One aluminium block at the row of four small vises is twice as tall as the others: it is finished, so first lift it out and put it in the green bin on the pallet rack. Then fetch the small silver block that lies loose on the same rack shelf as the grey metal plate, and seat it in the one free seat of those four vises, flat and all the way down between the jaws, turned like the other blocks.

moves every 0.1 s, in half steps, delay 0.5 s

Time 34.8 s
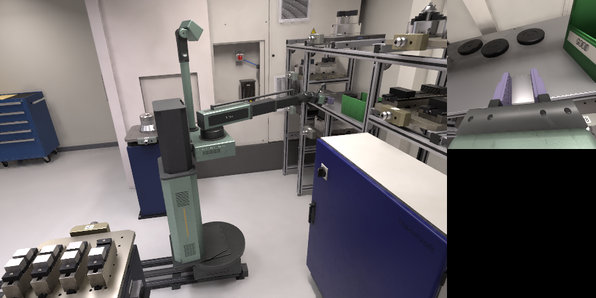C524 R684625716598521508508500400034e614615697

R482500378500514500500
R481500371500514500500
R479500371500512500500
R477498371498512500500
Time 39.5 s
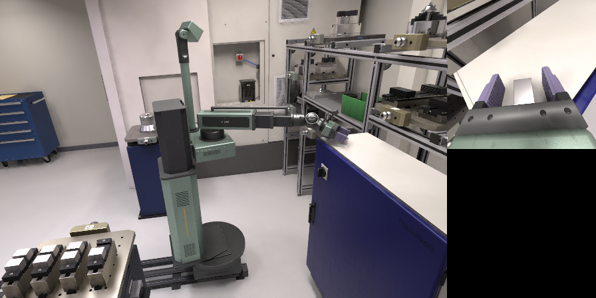C524 R647631562579533449445500416070e584616592

R500450500e498458500
R500458500e500456500
R500470500e500464498
hold
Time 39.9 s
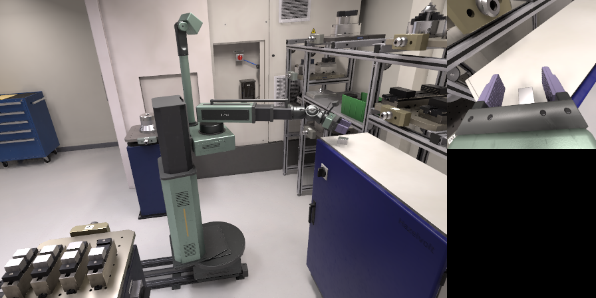C524 R647620562580532448446500416070e584606592

hold
R500504498500502500500
R503512490508512505500
R506526483515526510500
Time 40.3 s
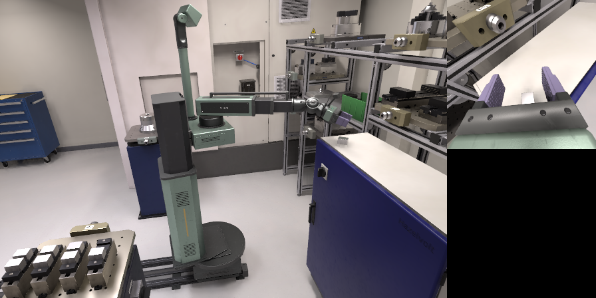C524 R647611562579533449445500416070e584596592

R508538479523542512500
R506546477529554515500
R500546478528560517500
R493540485524562517500
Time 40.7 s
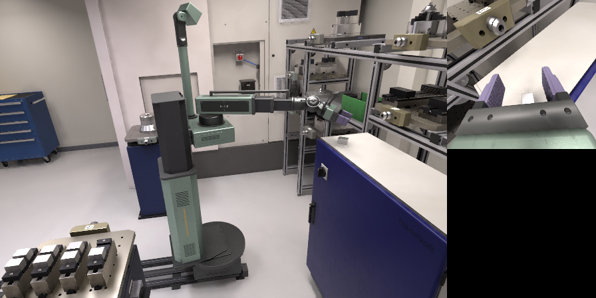C524 R647611561578534448444501417070e584594592

R489530493519566512500
R486524497515568510500
R487522505513568507500
R490518515512568505500
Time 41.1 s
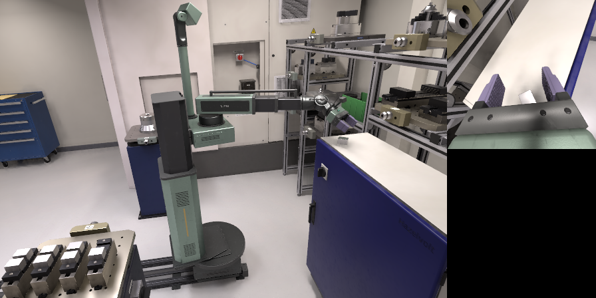C524 R648619556554551433420507441070e595594594

R494512521510562505500
R496508524508556505500
R495504526506550505500
R497502528504544504500
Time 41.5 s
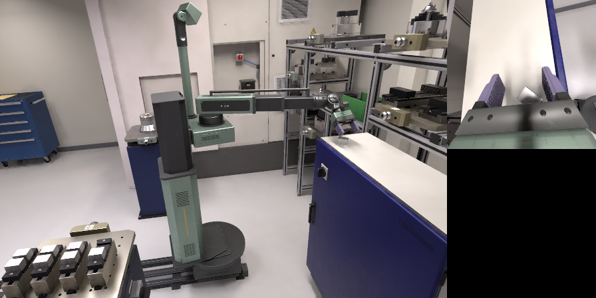C524 R646625555514564425401506487070e612594595

R498500524502536504500
R500498520502528504500
R501498512502516502500
hold
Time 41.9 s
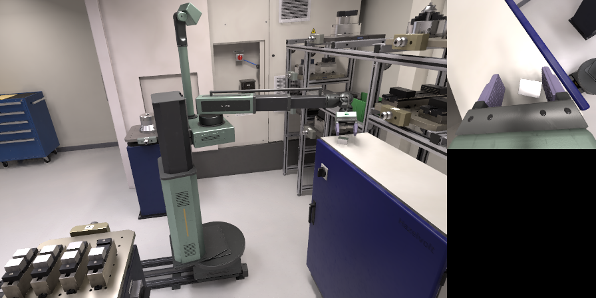C524 R644627559479569431405503532070e628594597

R498500500
hold
hold
hold
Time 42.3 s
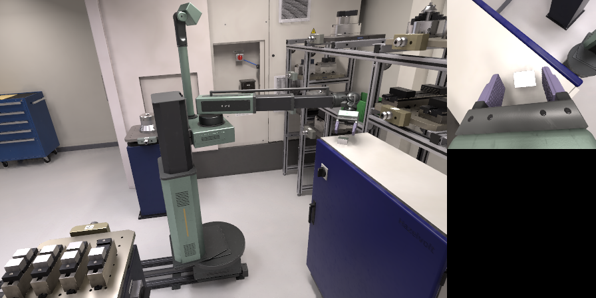C524 R644627564462569438415500552070e638594597

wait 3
R498510498506500497500
R498522496515500491500
R497528494519500488500
R498530496522498486500
R498528498524500486500
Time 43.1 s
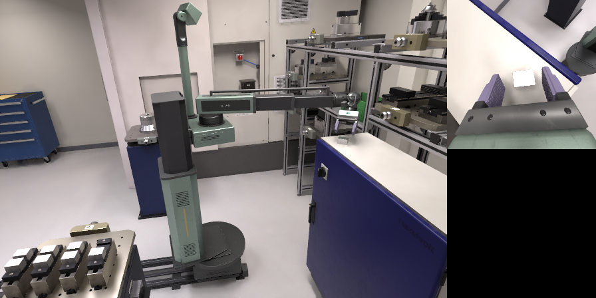C524 R644627564461569439416500554070e638594597

R498524500522500486500
R500520500518500486500
R500514500515502489500
R500512500513502491500
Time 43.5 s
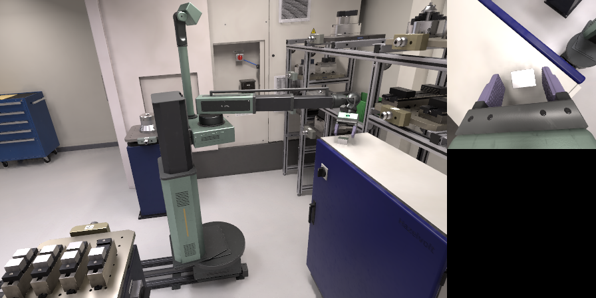C524 R643632564466578448416499554070e636594594

R500508502509500493460
R500504502504500496460
R500500500502500498460
R500500500502500500460
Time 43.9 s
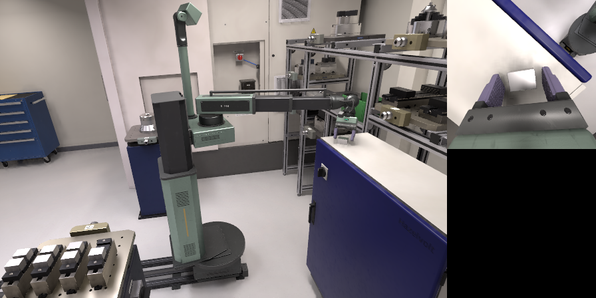C524 R643636563474587459416500554070e632594588

R498500500500500500460
R500500500500500500490
R500500500498500502490
R502494502491500507490
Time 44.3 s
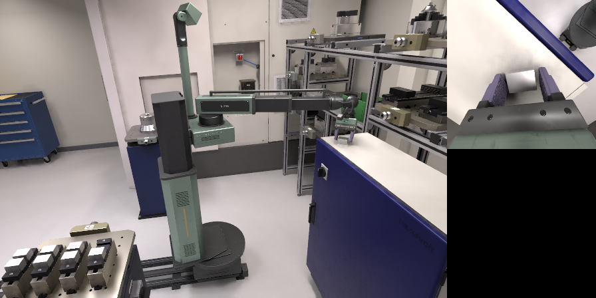C524 R643638564478591465416500554053e630594586

R503486506485500511500
R507476509478500514500
R507470511474500517500
R507472511476500514500
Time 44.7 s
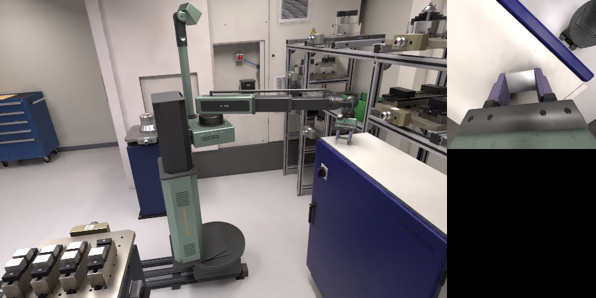C524 R643638564478591466416500554045e629594586

R507480511481500510500
R503488506
hold
hold
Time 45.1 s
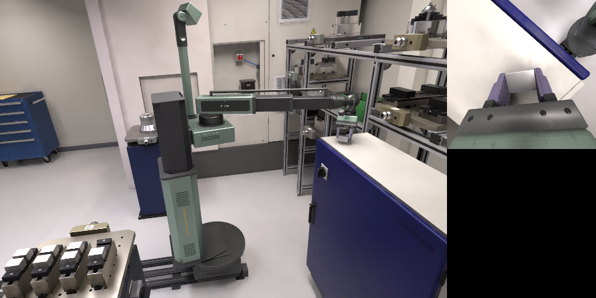C524 R644634565470584454416500555045e633594590

hold
hold
hold
R487498491499482506500
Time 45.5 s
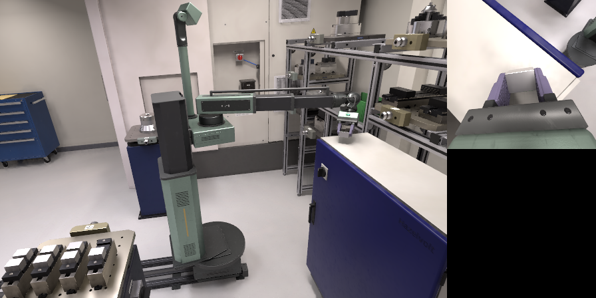C524 R645631567465576446416500555045e638594597

R474494479501464512500
R461490472500448518500
R455488467498434524500
R451484467493430529500
R451480469491432533500
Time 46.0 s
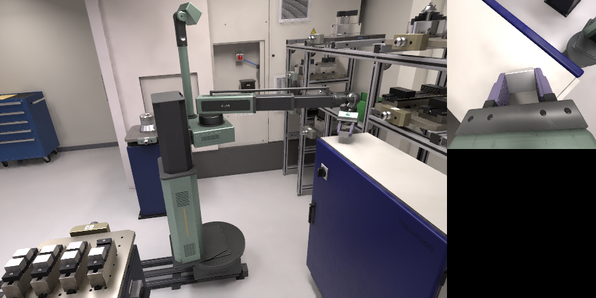C524 R645631567465576446416500555045e637594597

R456478473489438533500
R462480480489444531500
R469484487489456525500
R477486490490470519500
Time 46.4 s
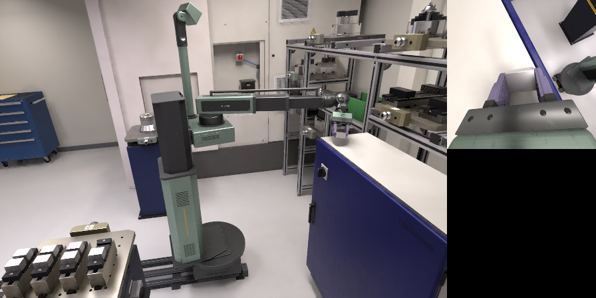C524 R636629560480571433402485513045e624594596

R488492495495484510500
hold
R500498500500500500500
hold
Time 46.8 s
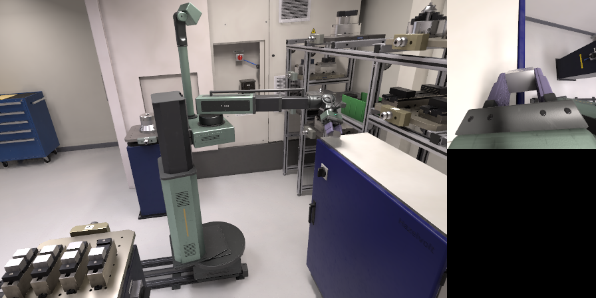C524 R627625555497563422412461472045e606594597

hold
B497500498
B491501493
B484502489
B478503485
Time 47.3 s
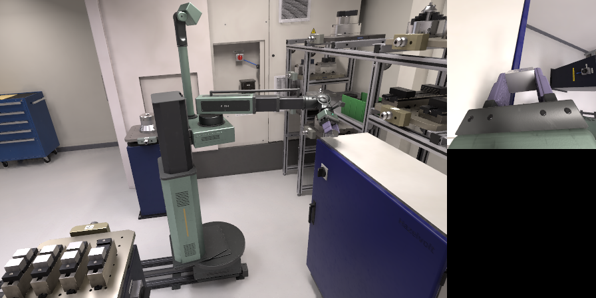C524 R625623554501560420418455464045e600594597

B473504480
B467504476
B461504472
B455504469
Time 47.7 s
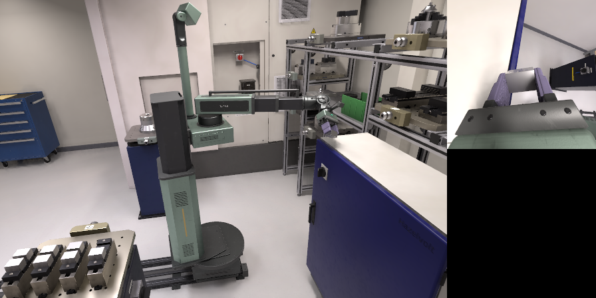C524 R622623551500560420418454466045e598594596

B450503466
B445502463
B441501459
B438499457
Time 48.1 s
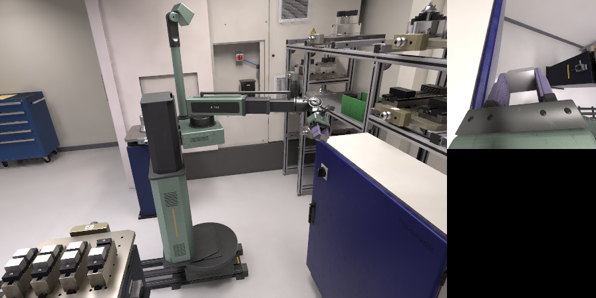C524 R604623539495560420416454471045e585594586

B435496456
B432494454
B430492452
R500498502 B430489452
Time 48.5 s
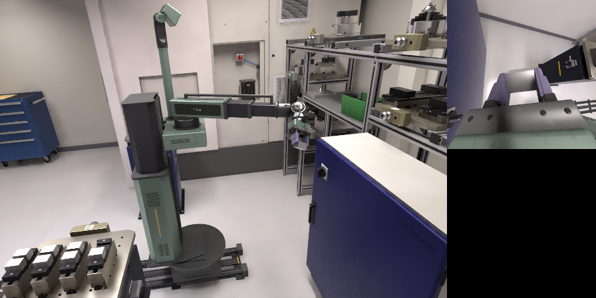C524 R572623520486560421413454481045e560594569

B430486452
B431483452
B432481453
B435480454
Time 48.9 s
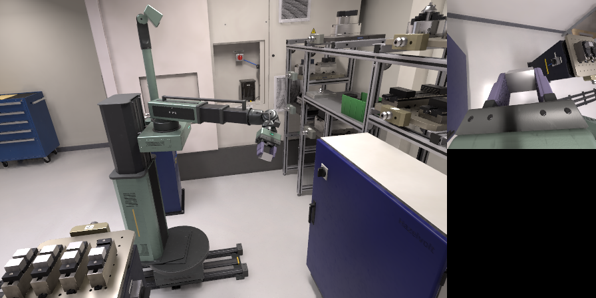C524 R529623496475560424411454493045e524594548

B438478455
B442477457
B446476460
B451476462
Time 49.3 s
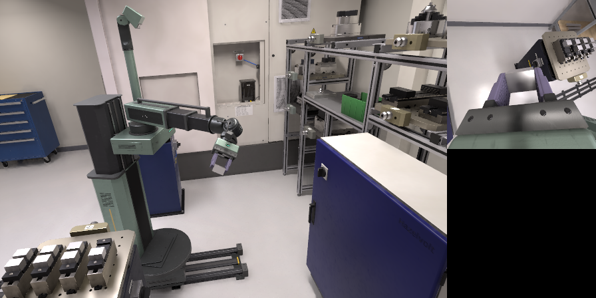C524 R480623473464560429411454506045e482594526

B455478465
B461479468
B467479472
B471482476
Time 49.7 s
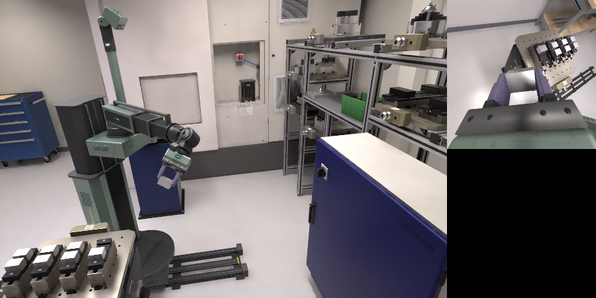C524 R438623457456560433413454517045e441594507

B476485480
B482488484
B487491488
B492494492
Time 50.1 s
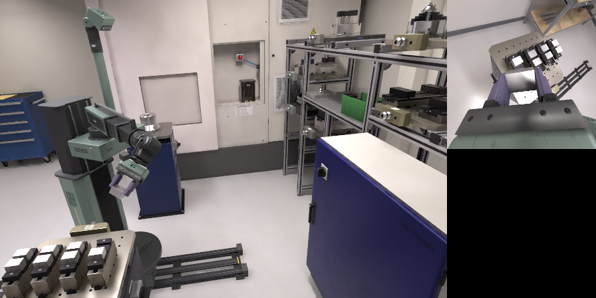C524 R396623443448560439415455527045e408594493

hold
hold
hold
hold
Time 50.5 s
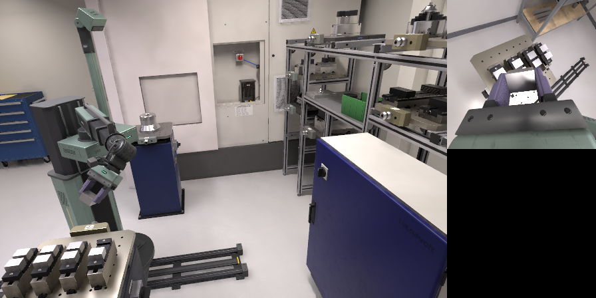C524 R375623437445560442417454532045e389594486

hold
R500502500500500500500
R500512500e500512500
R500528500e500528500
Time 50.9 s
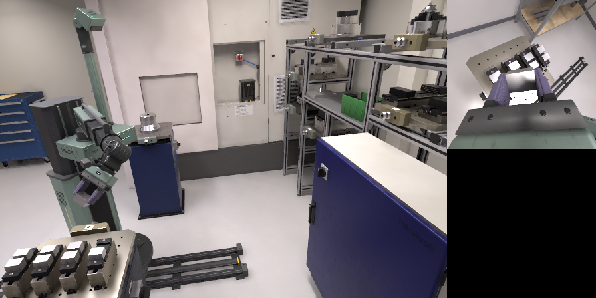C524 R372623436444560443417454533045e385594484

R500540500e500540500
R500550500e498542498
R500556500e498544498
R500554500e498544498
R500552500e500542500
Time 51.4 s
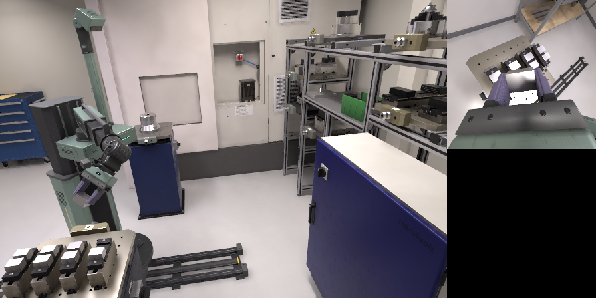C524 R372623436444560443417455533045e385595484

R500548500e500544500
R500548500e500542500
R500552500e500542500
R500552500e500542500
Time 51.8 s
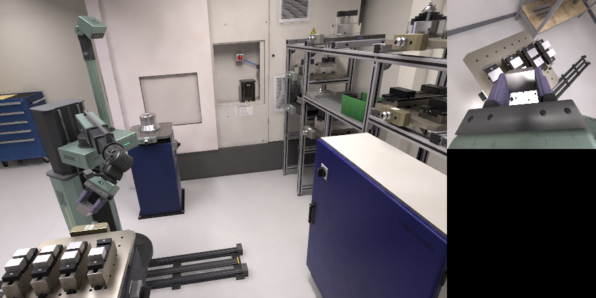C524 R372634436445561443417455532045e384604484

R500550500e500542500
R500546502e502542502
R500538502e504544504
R500522500e502528502
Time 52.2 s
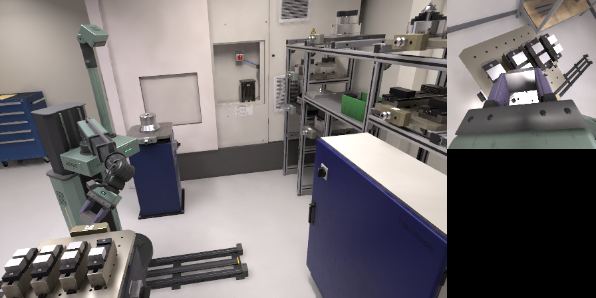C524 R372643436445561443417455532045e384614484

Re502508500
hold
R502500500
hold
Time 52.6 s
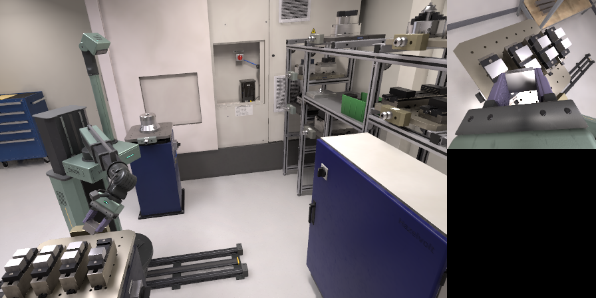C524 R372654436445561443417455532045e384624484

hold
R504512504512508499500
R509524507526514499500
R517534506535516496500
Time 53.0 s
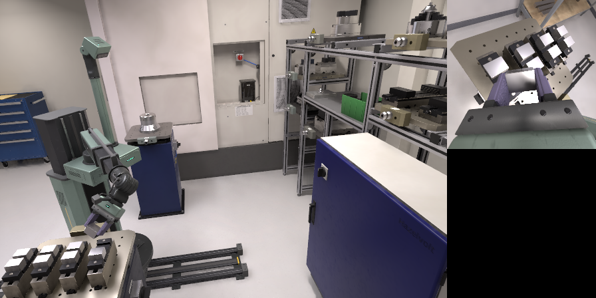C524 R372657436444560443417454533045e385628484

R520538504539516490500
R514530499533514489500
R508520499525512492500
R504510498514510497500
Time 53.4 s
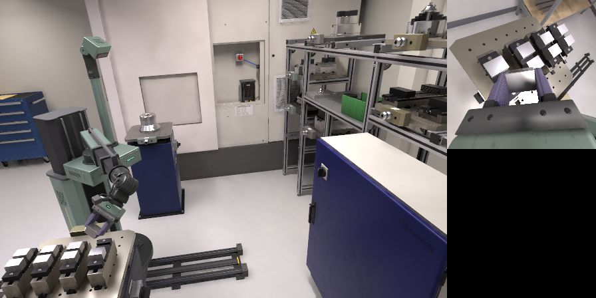C524 R372657436444561444417454533045e386627483

R502506498508506499500
hold
hold
hold
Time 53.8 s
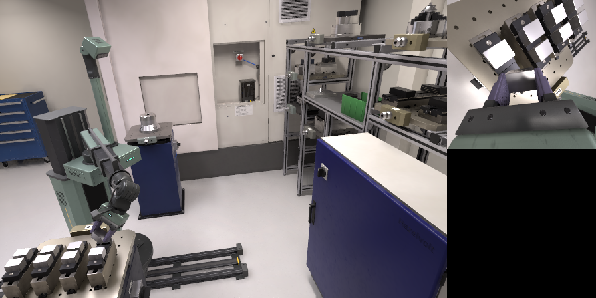C524 R376664437442575468419450530045e390628472

hold
hold
hold
hold
